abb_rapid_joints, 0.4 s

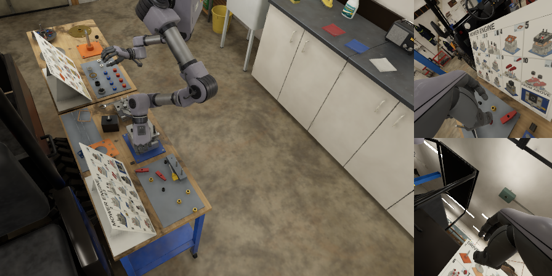R joints -7 -1 77 121 -64 -132, 412 -2 217, 64 69 -33, 11 34 93, 30, tips 15 24 125, 22 69 125, 5 70 125, -13 69 122, -33 70 109. L joints -58 29 118 -11 -83 137, 46 484 174, 0 0 -100, 35 -93 0, 14, tips 15 -26 124, 22 -66 126, 5 -44 74, -11 -40 66, -27 -38 60. Torso joints 721. Base. Camera -319 1189 1256, 6 -62 -78, -97 -21 9
T_ROB_R: MoveAbsJ [-7.3,-1.0,77.2,121.3,-63.8,-132.4], vmax, fine, tool0;
T_ROB_R: g_MoveTo 30.0;
T_ROB_R: Set_thumb [14.9,24.3,124.5];
T_ROB_R: Set_index [22.4,69.0,125.4];
T_ROB_R: Set_middle [5.0,69.7,125.3];
T_ROB_R: Set_ring [-12.8,69.3,121.8];
T_ROB_R: Set_little [-33.0,70.4,109.3];
T_ROB_L: MoveAbsJ [-58.5,29.4,118.4,-11.2,-83.3,136.8], vmax, fine, tool0;
T_ROB_L: g_MoveTo 13.7;
T_ROB_L: Set_thumb [15.2,-26.4,124.3];
T_ROB_L: Set_index [22.2,-66.4,125.8];
T_ROB_L: Set_middle [5.0,-43.7,74.1];
T_ROB_L: Set_ring [-11.3,-40.0,65.9];
T_ROB_L: Set_little [-27.0,-37.5,59.5];
Set_torso [720.9];
Set_base [0.0,0.0,0.0];

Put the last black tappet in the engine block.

T_ROB_R: g_MoveTo 30.3;
T_ROB_R: Set_thumb [14.8,24.1,124.6];
T_ROB_R: Set_index [22.3,68.9,125.6];
T_ROB_R: Set_middle [5.0,69.1,125.8];
T_ROB_R: Set_ring [-13.2,69.8,121.8];
T_ROB_R: Set_little [-33.1,70.2,109.3];
T_ROB_L: MoveAbsJ [-53.1,28.4,114.6,-9.7,-85.6,135.3], vmax, fine, tool0;
T_ROB_L: g_MoveTo 14.2;
T_ROB_L: Set_thumb [15.2,-26.2,124.7];
T_ROB_L: Set_index [22.1,-66.4,125.5];
T_ROB_L: Set_middle [5.0,-44.1,73.9];
T_ROB_L: Set_ring [-11.3,-39.2,66.0];
T_ROB_L: Set_little [-27.0,-37.5,59.6];
Set_base [0.2,-0.1,0.0];
